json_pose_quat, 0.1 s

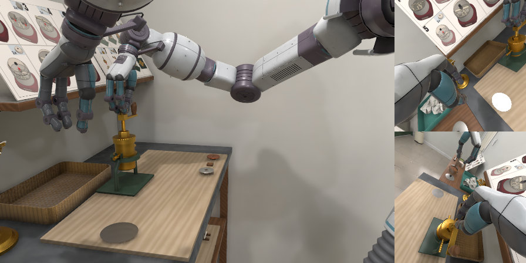R 728 -301 270, 0 0 -100, 34 94 0, 2, tips 22 48 152, 29 68 154, 6 71 154. L 737 65 304, 0 0 -100, -89 46 0, 30, tips 21 -32 153, 30 -83 155, 5 -83 154. Base. Camera 476 667 433, 2 -97 -24, -100 -2 0
{"right": {"position": [0.728, -0.301, 0.270], "rotation": [0.000, 0.172, 0.985, -0.002], "gripper": 0.002, "thumb": [0.022, 0.048, 0.152], "index": [0.029, 0.068, 0.154], "middle": [0.006, 0.071, 0.154]}, "left": {"position": [0.737, 0.065, 0.304], "rotation": [0.001, -0.520, 0.854, -0.002], "gripper": 0.030, "thumb": [0.021, -0.032, 0.153], "index": [0.030, -0.083, 0.155], "middle": [0.005, -0.083, 0.154]}, "base": [0.000, 0.000, 0.000]}

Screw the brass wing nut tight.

{"right": {"position": [0.729, -0.302, 0.269], "rotation": [0.000, 0.202, 0.979, -0.002], "gripper": 0.000, "thumb": [0.024, 0.071, 0.142], "index": [0.029, 0.053, 0.147], "middle": [0.006, 0.062, 0.150]}, "left": {"position": [0.738, 0.065, 0.304]}}
